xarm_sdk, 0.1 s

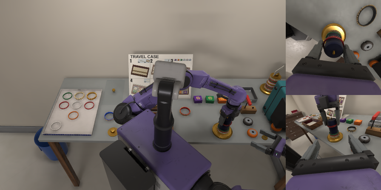R 583 -179 877, -8 98 -21, 100 8 0, 94. L 566 -1 869, 0 0 -100, 97 -26 0, 66. Base. Camera -271 -296 1858, 44 55 -71, 76 -65 -2
right.set_servo_cartesian([583.4, -179.0, 876.7, -179.9, -78.1, 94.6])
right.set_gripper_position(850)
left.set_servo_cartesian([565.9, -1.0, 868.7, -179.8, -0.1, 74.9])
left.set_gripper_position(597)
base.move(0.0, 0.0, 0.0)

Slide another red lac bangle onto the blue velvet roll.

right.set_servo_cartesian([583.2, -178.9, 876.9, -179.9, -78.1, 94.7])
left.set_servo_cartesian([566.8, -1.8, 852.5, -179.9, -0.1, 74.9])
left.set_gripper_position(580)
base.move(0.1, 0.0, 0.0)
